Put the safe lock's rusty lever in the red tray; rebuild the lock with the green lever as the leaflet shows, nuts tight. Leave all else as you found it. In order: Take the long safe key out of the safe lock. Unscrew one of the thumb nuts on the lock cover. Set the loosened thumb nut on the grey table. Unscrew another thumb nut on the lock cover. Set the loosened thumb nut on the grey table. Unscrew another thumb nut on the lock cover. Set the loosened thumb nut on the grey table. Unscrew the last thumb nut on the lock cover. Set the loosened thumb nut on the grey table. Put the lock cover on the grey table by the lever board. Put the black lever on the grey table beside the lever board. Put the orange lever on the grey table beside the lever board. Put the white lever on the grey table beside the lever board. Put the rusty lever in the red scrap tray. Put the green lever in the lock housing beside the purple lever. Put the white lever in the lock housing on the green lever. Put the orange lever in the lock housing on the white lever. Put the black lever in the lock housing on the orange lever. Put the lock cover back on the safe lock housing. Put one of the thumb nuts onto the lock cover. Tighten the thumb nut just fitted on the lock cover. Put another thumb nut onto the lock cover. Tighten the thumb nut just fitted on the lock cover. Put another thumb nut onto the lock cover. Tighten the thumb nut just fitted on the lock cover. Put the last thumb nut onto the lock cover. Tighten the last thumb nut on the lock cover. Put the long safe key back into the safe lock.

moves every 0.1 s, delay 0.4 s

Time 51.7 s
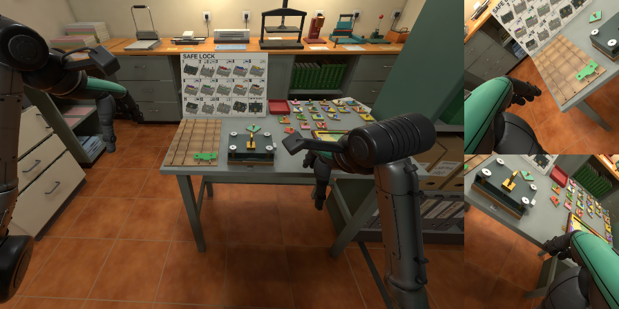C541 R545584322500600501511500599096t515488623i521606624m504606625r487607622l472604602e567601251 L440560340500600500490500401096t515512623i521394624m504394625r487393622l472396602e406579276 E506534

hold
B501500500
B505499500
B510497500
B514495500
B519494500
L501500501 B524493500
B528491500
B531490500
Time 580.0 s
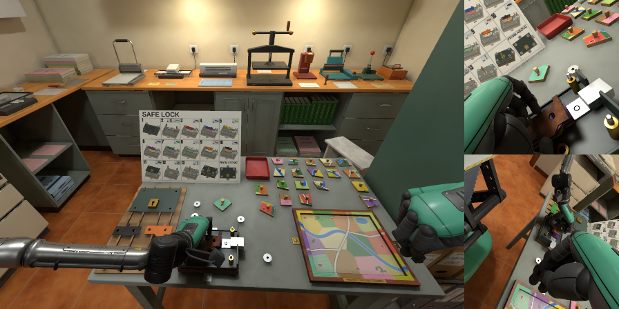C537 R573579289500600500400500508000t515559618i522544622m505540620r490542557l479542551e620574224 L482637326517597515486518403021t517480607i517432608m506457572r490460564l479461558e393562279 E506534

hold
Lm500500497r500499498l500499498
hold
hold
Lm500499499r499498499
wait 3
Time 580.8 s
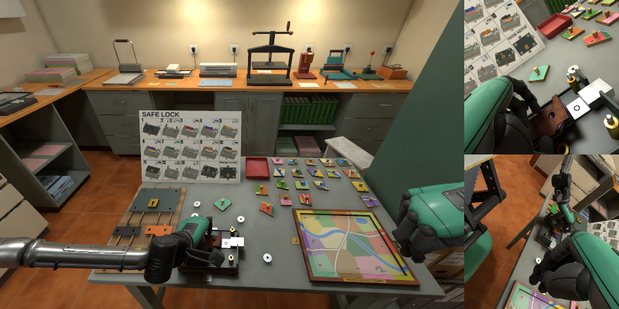C537 R573579289500600500400500508000t515559618i522544622m505540620r490542557l479542551e620574224 L482637326517597515486518403021t517479607i517432608m507456564r490458558l479459553e393562279 E506534

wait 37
Lt499499499i500503499
Lt500499500i500501500
Lt500501500i500499500
Lt500502500i500498500
Lt499503500i500497500
Lt500503500i500497500
Lt500502500i500495500m500501504r500501502l500500502
Lt500499500i499496500m500500506r500502504
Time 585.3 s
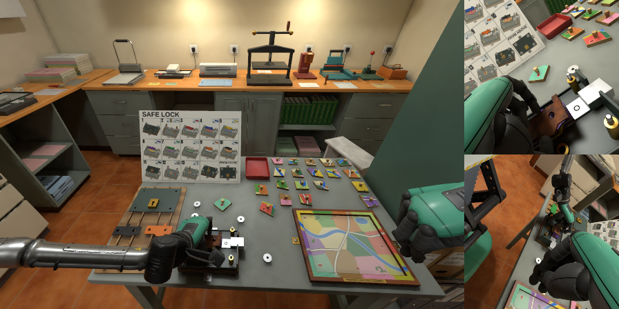C537 R573579289500600500400500508000t515559618i522544622m505540620r490542557l479542551e620574224 L482637326517597515486518403021t517480607i517431608m506456564r490458557l479459552e393562279 E506534

L500500500501500500500m500500506r501503504l500502505
L500502501503500500500t500499500m500500505r500501505
L499503501503500500500m500500504r500500504l501501504
Lr500499503
hold
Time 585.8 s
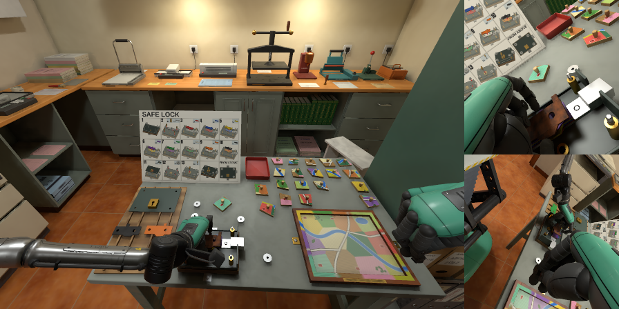C537 R573579289500600500400500508000t515559618i522544622m505540620r490542557l479542551e620574224 L482637326517597515486518403026t516482607i516425608m507456569r490459560l478459554e393562279 E506534

hold
Li501505500m500500501r500500501
hold
Li501505500
Li501505500
Li500505500
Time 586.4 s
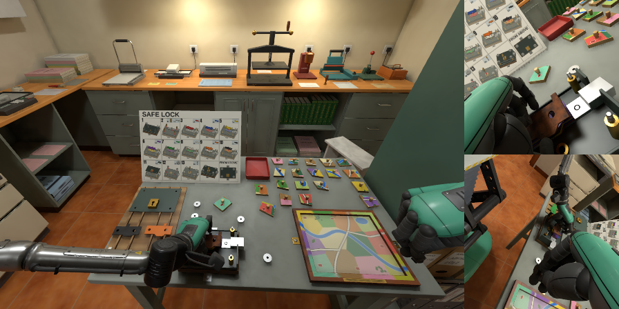C537 R573579289500600500400500508000t515559618i522544622m505540620r490542557l479542551e620574224 L481638327517597518486520403026t517482607i516425608m506456574r490460565l479461559e393563278 E506534

Li500501500
Lt500496499i500502498m500500499r500500499
Lt500495499i501503498m500500497r500500497l500500497
hold
Li501505498m500500497r500500497
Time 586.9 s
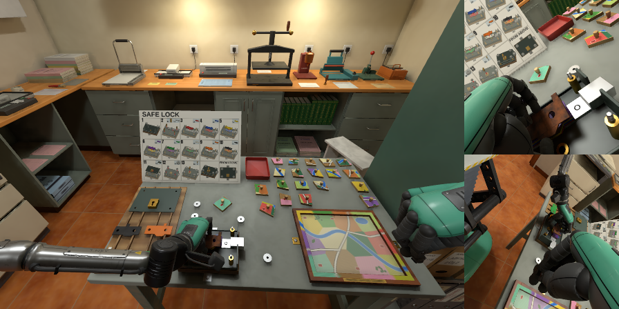C537 R573579289500600500400500508000t515559618i522544622m505540620r490542557l479542551e620574224 L481638327517597518486520403023t517482607i517432608m506456574r490460566l479461559e393563278 E506534

Rt502504498l500500501 Lm500500497r500500497l501499498
Rt502503498 Li500505499m500500497l501499498
Rl501500500 Lm500500497r500500497l500499498
Rl501500500
Rt502505498i499495498 Li501505498m500500497r500499498l500499498
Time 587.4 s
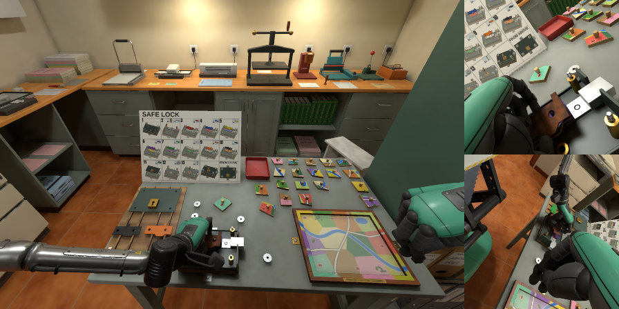C537 R573579289500600500400500508000t515561617i522544623m505540620r490542557l478542552e620574224 L481638327517597518486520403020t517479607i517431608m507456570r490460561l479460555e393563278 E506534

Rt502505497m500499499r500501499
Rt502503499i499495498m501500500l500500499
Rt502500500i498497499m500502501 Lt499498499m500499499r499499499
Rt501498501i498498499l501500500
Rt500493503i499500500m501505503r500499502l501499501
Rt502499501i499496498m500503502l501499502
Rt502501499i498495497m500502501
Rt502501500i498495498m500502501l501500500
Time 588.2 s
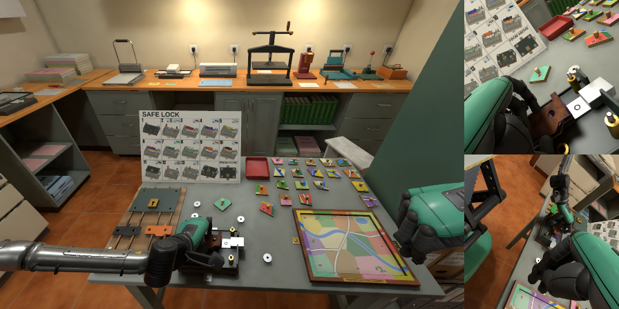C537 R573579289500600500400500508000t516561617i523546624m505540619r490543556l477542551e620574224 L481638327517597518486520403021t517479607i517431608m507456565r490458558l479459553e393563278 E506534

Rt502503499i498495498m500500501r500500499
Rt503505497i498493497m500499500r500501499l500501499
Rt502499500i498495498m500502501
Rt502497502i498496499m501503502
Rt502500500i498495497m500502501l501500500
Rt502498501i498495497m500503502
Rt501494503i498497498m501505503r499499501l501499501
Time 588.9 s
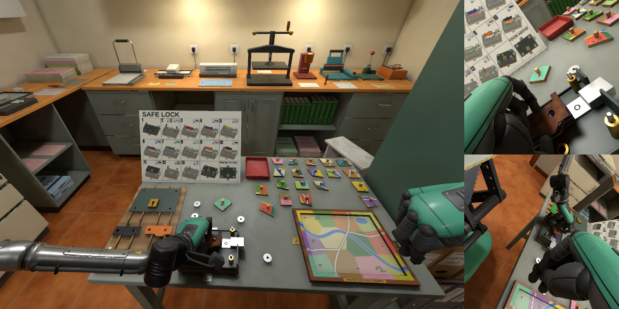C537 R573579289500600500400500508000t515562616i523546624m505539619r490543557l478541552e620574224 L481638327517597518486520403021t517479607i517431608m507455565r490458558l479459553e393563278 E506534

Rt502502499i498494498m500501501
Rt502504498i498493497r499500500l501500500
Rt502500500i498494498m500501501r500501499
Rt501499501i497495498m500502501
hold
Rt502497502i498496498m501503502
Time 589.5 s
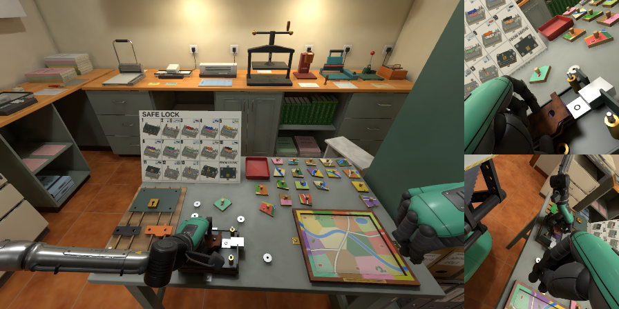C537 R573579289500600500400500508000t515561617i524547624m505541620r490542558l478540553e620574224 L481638327517597518486520403021t517479607i517431608m507455565r490458558l479459553e393563278 E506534

Rr500499501
Rt502497501m501504502l500500501
Rt502495502i499497499m501505503
Rr500500501
Rt502498501i498496498m500504502
Rt501497502
Rt502499501i498495498m500503502
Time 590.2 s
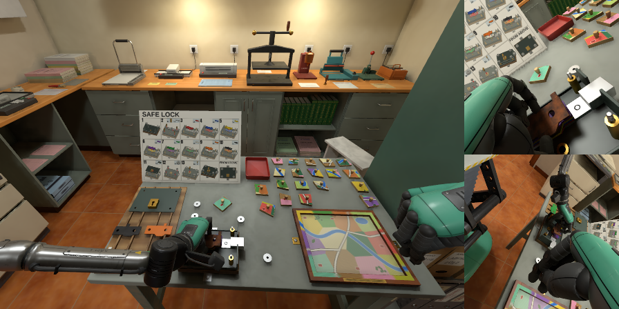C537 R573579289500600500400500508000t515560617i524547625m505540620r490542559l478541553e620574224 L481638327517597518486520403021t517479607i517431608m507455565r490458558l479459553e393563278 E506534

Rt503503498i498494497m500502501r500500499
Rt503501500i498495498m500502502l500500499
hold
Rt503502499i498495498
Rt503498501i499496498m501504502
hold
Rt503499501
Rm500503502
Lt498498499r500499499
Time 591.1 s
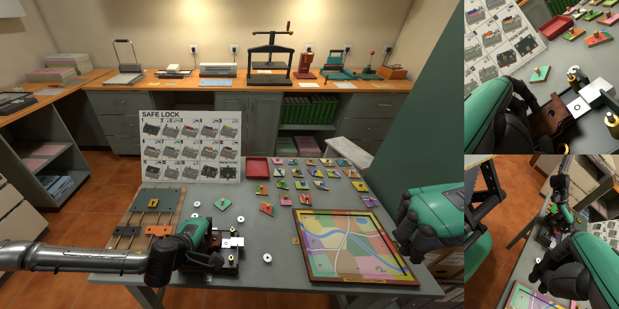C537 R573579289500600500400500508000t513560618i523546624m505540619r490542558l478541552e620574224 L481638327517597518486520403021t517479607i517431608m507455565r490458558l479459553e393563278 E506534

hold
Rt502500500
Ri498495498
hold
hold
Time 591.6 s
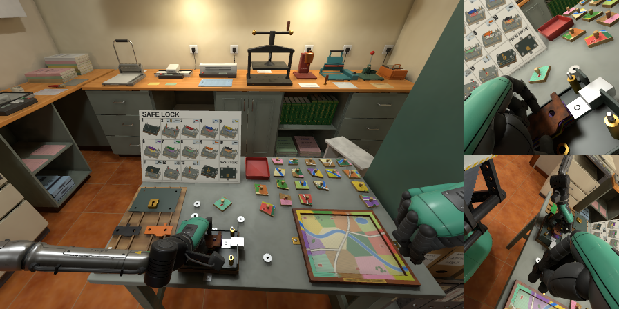C537 R573579289500600500400500508000t514561618i523546624m505540619r490542558l478541552e620574224 L481638327517597518486520403021t517479607i517431608m507455565r490458557l479459552e393563278 E506534

Ri498496498
hold
L500500501499500501500
Rt503501500i498495498m500502502 L500499501497500502500
Rt503501499 L501499502496500504500
Rt503500500 L501498502495499505500
Rt503498501i499496498m501504502 L500497502495499505500
Rt503500500i499495498m500503502 L500497501494500505500
Ri499496498 L500497501494500506500
L501496500494500506500
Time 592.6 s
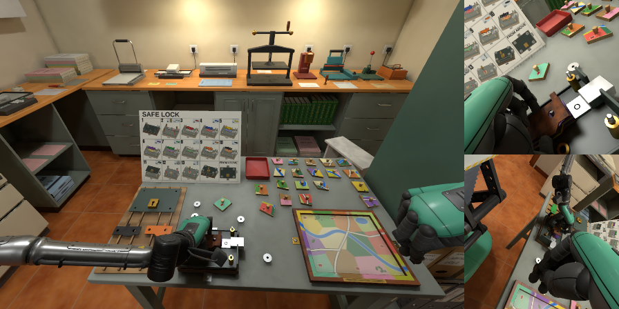C537 R573579289500600500400500508000t513560618i522546624m505539620r490542558l478541552e620574224 L481638327512599512486514402021t516479607i517431608m507455565r490458557l479459552e394562280 E506534

Ri498496498 L501496500494500506500
Rt503502499i498495498m500502501 L501497500494499505500
Rt503503499 L501498500495499505500e508494509
Rr500501499 L501498500496500504500
Rt503502500
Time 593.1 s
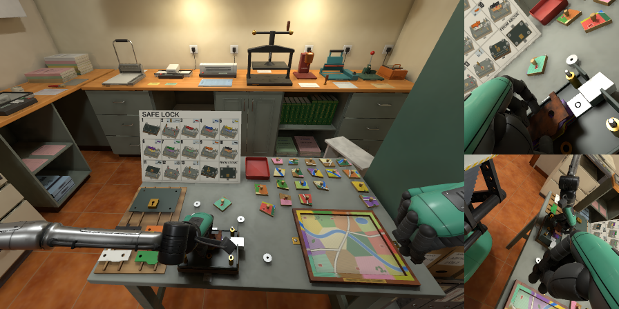C537 R573579289500600500400500508000t514560617i523546623m505539619r490542558l478541552e620574224 L481636327502600502486502401020t516479607i517432608m507455565r490458557l479459552e397560285 E506534

Rt503500500i499496498m500503502 Lt501496499i500504499
Rt503499500m501504502 Li500503500
Rt503498501i499497499r500499501 Lt502498501i500501502m500501509r500502509l500502507
Rt503501500i498495498m500502502 Lt501496501i500503502
Rt502500500i498495498m500503502 Lt501496501i500504501
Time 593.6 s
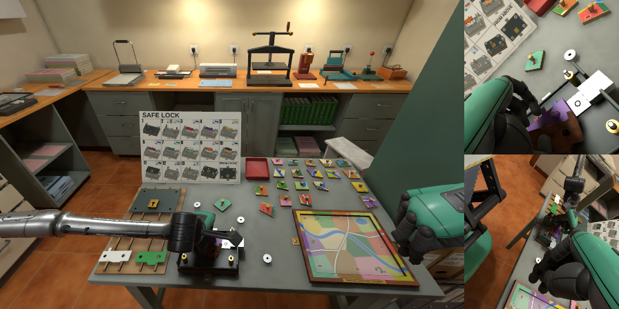C537 R573580289500600500400500508000t513560618i523546624m505540619r490543557l478541552e620574224 L481636327496600496486496401016t515476606i518436606m507455565r490458557l479459552e400559287 E506534

Rt502497501i498496498m500504502 Lt501495500i501505500
Rt502498501m501504502l501500501 Lt501495500i501505500
Rt503502499i498495497m500502501 L499499499t500496500i500499500
Rt503504498i498493497m500501501r500501499l501500500 L498498497500502500500t500499500
Ri498494497l500500499 L498497496501503499500t500503500i499492500
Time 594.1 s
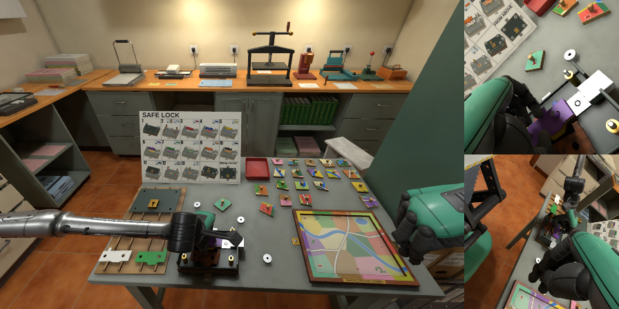C537 R573580289500600500400500508000t514560617i523546624m505540619r490542558l478541552e620574224 L481636327496600496486496401007t517470607i518441608m507456574r490460566l479461559e400559287 E506534

Rt503505497i498494497 L498496495501503499500t500504500
Rt503504498i498495497r500500499 L498496495501503499500
Rt504505498i498494498 L498495496501503499500t499507500i499493499
Rt504506497i498494498m500500501l500501499 L498496496501503499500t499504500i499497500
Rt503504498i498495498m500502501 L497496496501503499500t499508500i499493500
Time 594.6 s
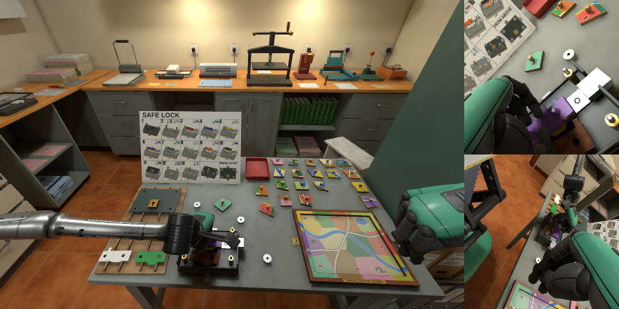C537 R573580289500600500400500508000t514560617i522545623m505539619r490543557l479541552e620574224 L481635325497600497483497402008t518470607i518436608m507456574r490460566l479461559e398558286 E506534

Rt503498501i499496498m501504503 L497496495501503499500t500503500i500497500
Rt503499501r500500501l500499501 L497495496501503499500t498507500i499493500
Rt503500500i499495498m500503502 L498496496500503499500t498509503i498491503
Rt502497502i499497499m500504503 L499498498500502499500
Rr500500501l500500501
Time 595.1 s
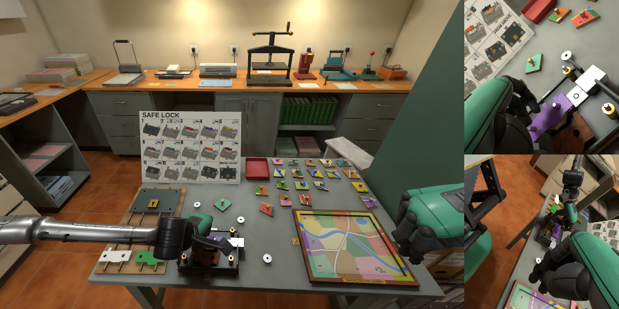C537 R573580289500600500400500508000t513560618i522546624m505539619r490542557l479542551e620574224 L479633323499600499478499403021t517478607i517428608m507456574r490460566l479461559e395557283 E506534

Rt502498501m501504502 Li500499500
Rt502495502i499497499m501505503r500499501
Rl501500501
hold
hold
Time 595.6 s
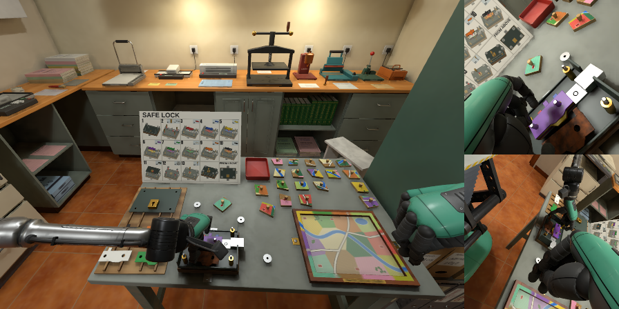C537 R573580289500600500400500508000t514560618i523547624m505540620r490542558l478541553e620574224 L479632322500600500475500403034t515487610i515420611m507456574r490460566l479461559e393556282 E506534

Rr500500501
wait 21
L500499499500503500500t500501501i500499501
L500498499500506500500t500503504i500497504
L501497499500509500500
L501496498500511500500t500502503i500498503
L500496498500512500500t500502503i500498503
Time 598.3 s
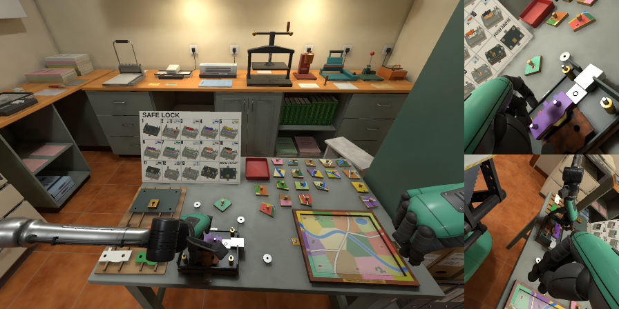C537 R573580289500600500400500508000t515559618i524548625m505540620r490542560l479541554e620574224 L479632322500600500473500404034t515487610i515419611m507456574r490460566l479461559e393556281 E506534

L500496498500512500500i500499503
L500496498500512500500t500502504i500498504
L500496498500512500500
L501496498500512499500t500502505i500497505
L501495498500512499500t500501502i500498503
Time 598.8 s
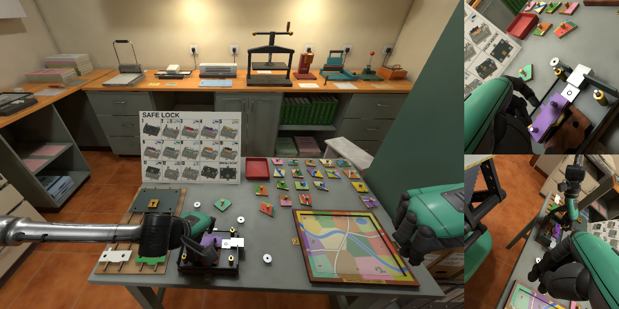C537 R573580289500600500400500508000t515559618i524548625m505540620r490542560l479541554e620574224 L479630321500600500455500411041t515491616i515415617m507456574r490460566l479461559e390553279 E506534

L500496498500512500500t500503505i500498505
L500497498500513500500t500502503i500499503e498491500
L500498499499515500500t502504503i500498502
L500499499499517500500i500498500
L500498499500518500500t501504500i500497500
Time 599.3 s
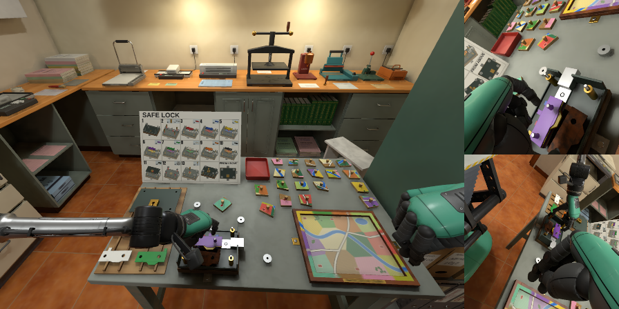C537 R573580289500600500400500508000t515559618i524548625m505540620r490542560l479541554e620574224 L480628320500600500436500423046t515494621i515411623m507456574r490460566l479461559e388550277 E506534

L500498498500518500500t499502500i500498500
L501498498500518500500t498503500i500497500
L501499499500518500500t499501500i500499500
L500499499500518500500t500503500i500497500
L500498499500518500500t500502500i500498500e505490507
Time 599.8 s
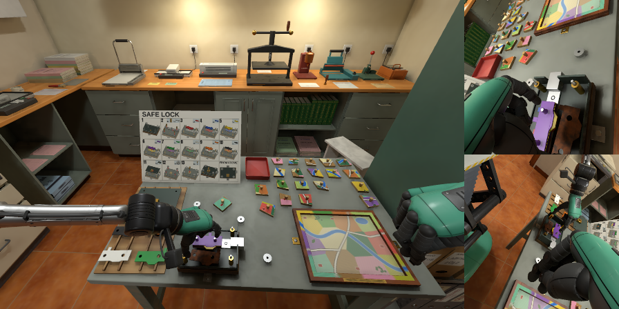C537 R573579289500600500400500508000t515559618i524548625m505540620r490542560l479541554e620574224 L480627319500600500416500446053t516499624i515407625m507456574r490460566l479461559e387545278 E506534

L501498499500519500500t500504500i500496500
L501498498500519500500t500502500i500499500
L500499498499518500500t500504500i500497500
L500499498500518500500t500502500
L501499498500516500500t500503500i500497500
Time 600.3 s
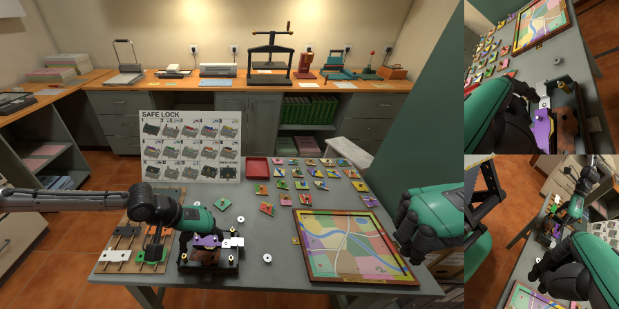C537 R573579289500600500400500508000t515559618i524548625m505540620r490542560l479541554e620574224 L480626319500600500403500476059t515503624i515403625m507456574r490460566l479461559e389540281 E506534

L501498499500514500500
L500498500500510500500i500499500
L500499499500507500500
hold
hold
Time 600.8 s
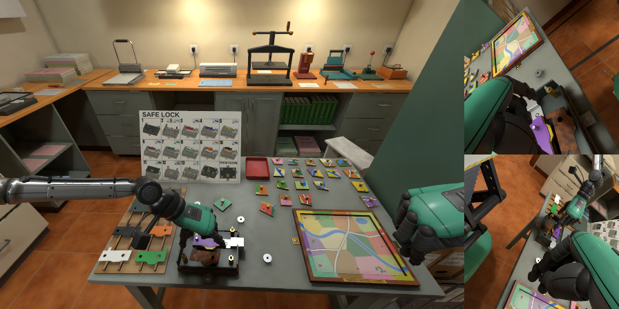C537 R573579289500600500400500508000t515559618i524548625m505540620r490542560l479541554e620574224 L481625318500600500400500506066t515508624i515399625m507456574r490460566l479461559e392542283 E506534

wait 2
Lt500501500i502499500m499500506
Lt500502500i505498500m498494526
Lt500503499i507497499m499469545
Lt500503499i507497499m496444542
hold
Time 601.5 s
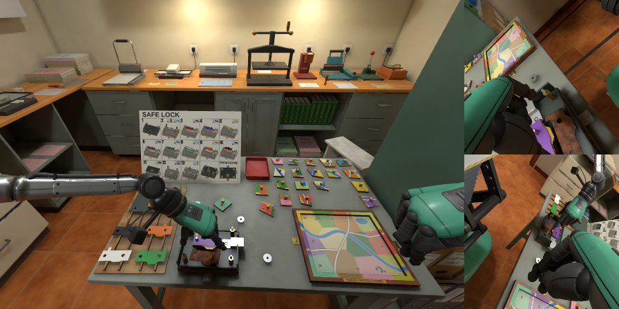C537 R573579289500600500400500508000t515559618i524548625m505540620r490542560l479541554e620574224 L481625318500600500401500512066t515509624i515398625m506456575r490460566l479461559e392543284 E506534

Lm504470504
Lm504486500
hold
hold
L499504500t500498501i500498500m500502500
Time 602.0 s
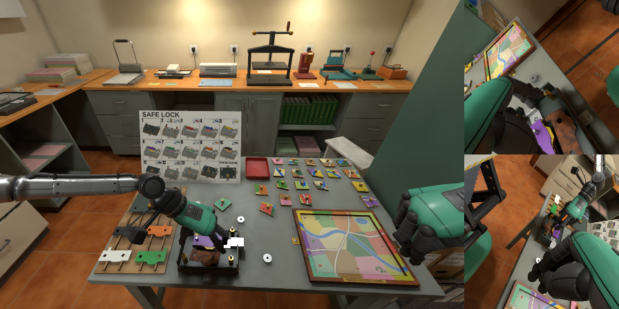C537 R573579289500600500400500508000t515559618i524548625m505540620r490542560l479541554e620574224 L481625318500600500401500512096t515512623i523399626m504401626r490460566l479461559e392543284 E506534

L499508500t500497501i500499499
L500510500t500494502i500499500m500501500
L500509500t500491502i500502500m500502500r500500497l500500498
L500509500t500499500i500501500m500500499r501500500l501500500
L500508500t500503499i501500500m500502499r500500501l500500501e503500503
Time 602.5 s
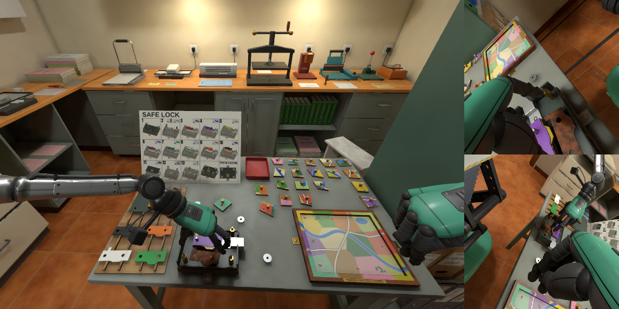C537 R573579289500600500400500508000t515559618i524548625m505540620r490542560l479541554e620574224 L480627318500600500401500512096t515510624i524398625m507396626r490460566l479461559e392544284 E506534

L500507499i500498500m500501500
L500506500i500499500
hold
L500501500
hold
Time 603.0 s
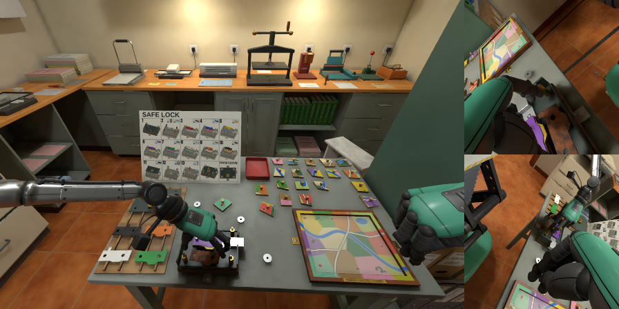C537 R573580289500600500400500508000t515559618i524548625m505540620r490542560l479541554e620574224 L481631318500600500401500512096t515508624i524397625m507397625r490460566l479461560e394545285 E506534

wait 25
L500503500
L500506500
L500508500500501499500
L500507499
L500507499
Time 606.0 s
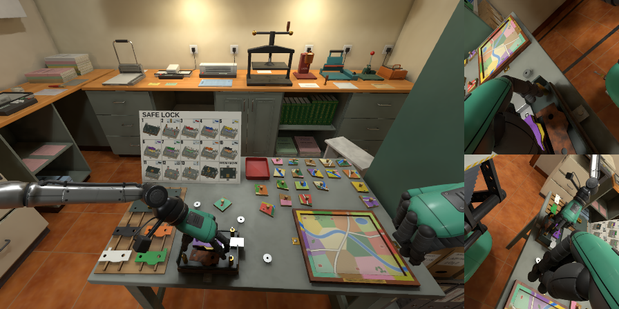C537 R573580289500600500400500508000t515559618i524548625m505540620r490542560l479541554e620574224 L481633318500600500401500512096t515509624i524398625m507398625r490460566l478461560e394546285 E506534

L500507499
L501507499
L501507500500500499500
L500504500
hold
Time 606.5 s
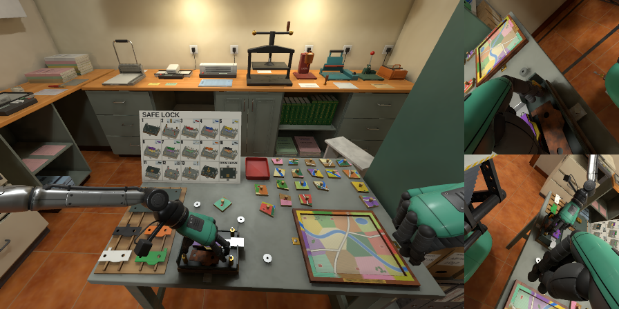C537 R573580289500600500400500508000t515559618i524548625m505540620r490542560l479541554e620574224 L481637318501600500401501513096t515509624i524398625m507398625r490460566l478461560e395548286 E506534

hold
hold
hold
L500500500
hold
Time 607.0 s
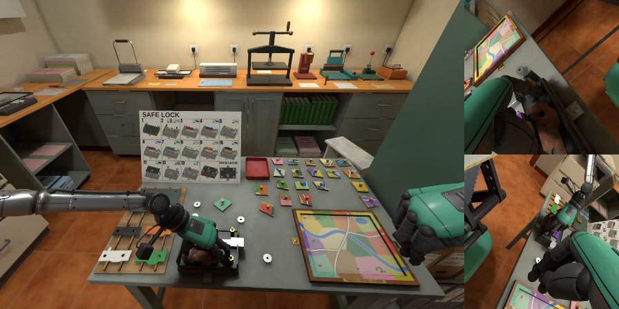C537 R573580289500600500400500508000t515559618i524548625m505540620r490542560l479541554e620574224 L481639318501600500401501513096t515509624i524398625m507398625r490460566l478461560e395549286 E506534

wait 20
L502500500t500497500i500503500m500502500
L504501500t500495501i500502501m500501500r500500499
L504501501t500491502i500504501m500503500r500500497l500500497
L504500501t500499500i500504500m500504500r500501500l501500500
Lt500498500i500500499m500501500
Lt500494500i499500500m500502500r500500499l500500499
Lt500492501i500501500m500502500r500500497l500500497
Lm500503500r500500498l500500498
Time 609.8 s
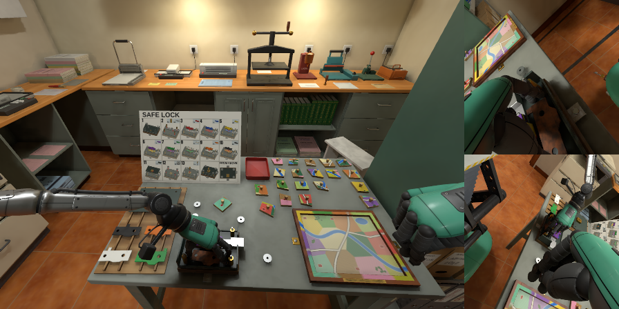C537 R573580289500600500400500508000t515559618i524548625m505540620r490542560l479541554e620574224 L482639318501600500401501513086t515503625i524403626m506401625r490460565l479461558e396550287 E506534

L498500500t500498500i500501500m500501500
L497500501t500504500i500499500m500499500r500500502l500500502
Lt500507499i500498500m500498500
L499500500t500507499m500498500l500500502
Lr500499501
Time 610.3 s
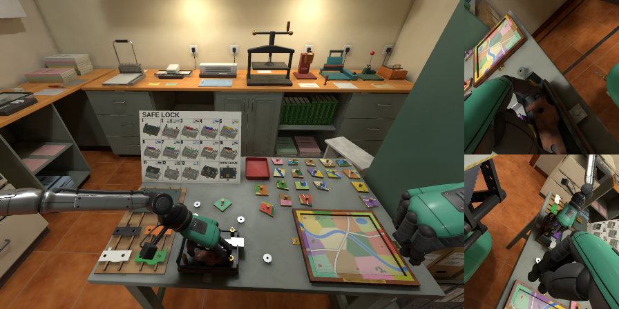C537 R573580289500600500400500508000t515559618i524548625m505540620r490542560l479541554e620574224 L482639318501600500401501513081t515499625i523403626m506402625r490460563l479461557e396550287 E506534

Lt500502500
hold
hold
Lt500499500
hold
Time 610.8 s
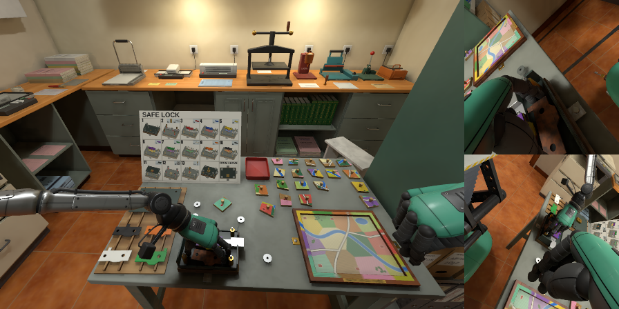C537 R573580289500600500400500508000t515559618i524548625m505540620r490542560l479541554e620574224 L482639318501600500401501513091t515507624i524401626m506400625r490460566l479461559e396550286 E506534

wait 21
L500500499500501501500
L501500499500502501500
L501500499
hold
Lt500497500i500502500m500502500
Lt500495500i500504500m500505500
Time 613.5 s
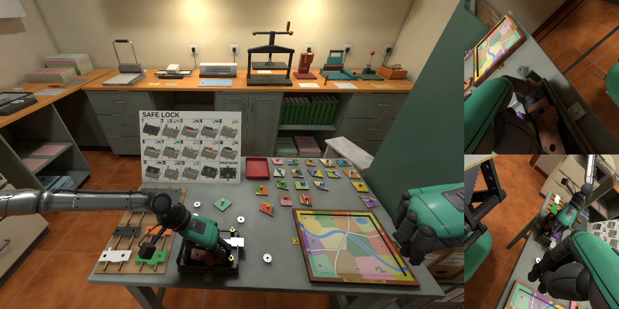C537 R573580289500600500400500508000t515559618i524548625m505540620r490542560l479541554e620574224 L482639318501600500401501514091t515506624i524401626m506400625r490459566l479461559e396550287 E506534

Li500504500
Lt500496500i500504500m500505500
Lt500498500i501500500m500501500
Lt500493501i500501500m500502500r500500499l500500499
Lt500488501i500504501m500504500r500500497l500500497
Lt500487501i499505501m500505500l501500497
Li499507501m500507500r500500497
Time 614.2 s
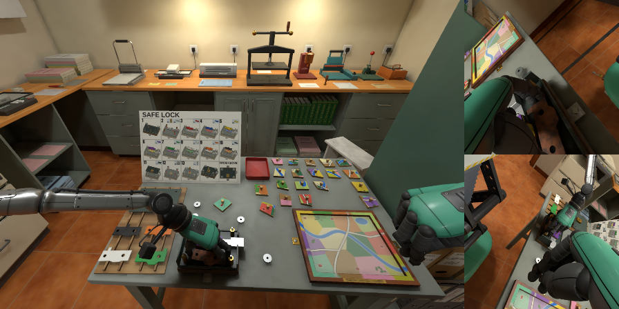C537 R573580289500600500400500508000t515559618i524548625m505540620r490542560l479541554e620574224 L482639318501600500401501515084t515503624i524404625m506404625r490459566l479461559e396550287 E506534

Lt501488501r500500497l501499498
L500499500l500500498
L500497500r500500497l500500498
L500495500l500500498
L500495500t500488501r500499497l500499498
L500496500
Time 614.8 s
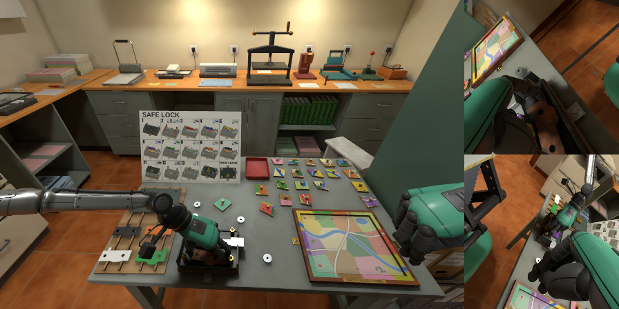C537 R573580289500600500400500508000t515559618i524548625m505540620r490542560l479541554e620574224 L482639318501600500401501515082t515501624i523404626m506404625r490460561l479460555e396550287 E506534

hold
Lr500499498l500499499
hold
hold
hold
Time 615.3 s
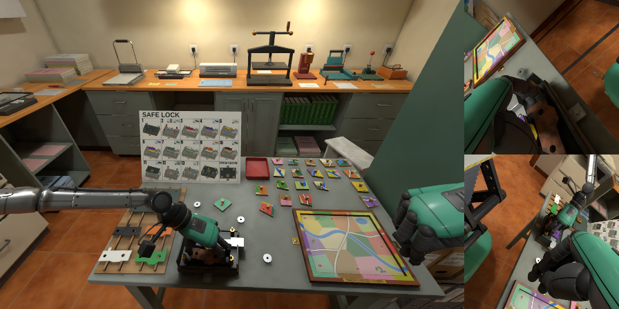C537 R573580289500600500400500508000t515559618i524548625m505540620r490542560l479541554e620574224 L482638318501600500401500515082t515501624i523404626m506404625r490459558l479460553e396549287 E506534

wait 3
L500493500
L500487500
L500483500e497490499
L500482499
L500483499
L500484501
L500486502
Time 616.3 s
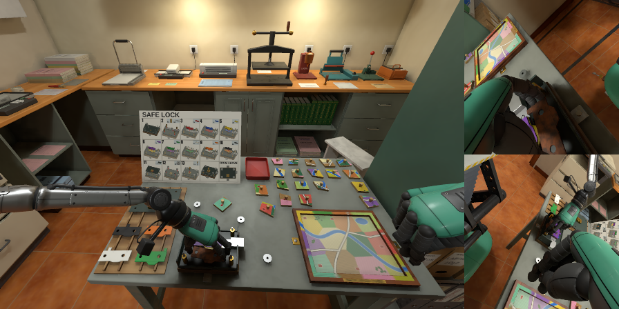C537 R573580289500600500400500508000t515559618i524548625m505540620r490542560l479541554e620574224 L482634318501600500401501515082t515501624i523404626m506404625r490458556l478459552e395547286 E506534

L501488502499499500500
L503492505499495500500
L506494509500491500500
L508496512500488500500
L509498514500486500500e506493507
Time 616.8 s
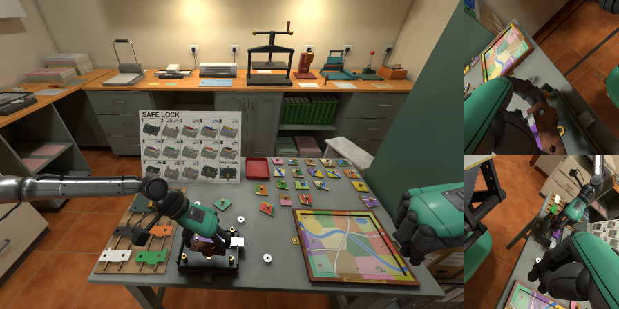C537 R573579289500600500400500508000t515559618i524548625m505540620r490542560l479541554e620574224 L482626318501600500401500515082t515501624i523404626m506404625r490458556l478459552e393543285 E506534

L509499515500486500500
L510498515501486500500
L509497515501485500500
L509498514500485500500
L509498514500486500500
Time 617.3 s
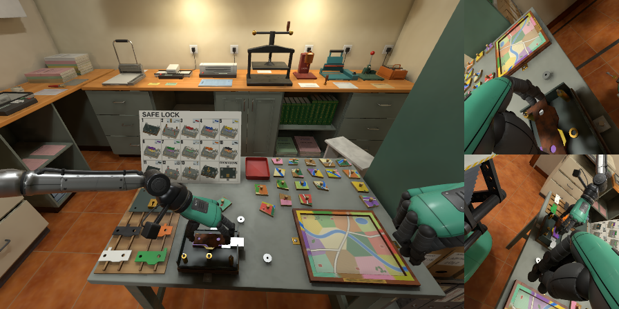C537 R573579289500600500400500508000t515559618i524548625m505540620r490542560l479541554e620574224 L486624324500600500400500495082t515501624i523404626m506404625r490458556l478459552e396541288 E506534

L510499514500486501500
L510498515500485500500
L510498515500485500500t499488501i501506501r500499499l500499499
L510498515501485500500e512497508
L510498515501485500500
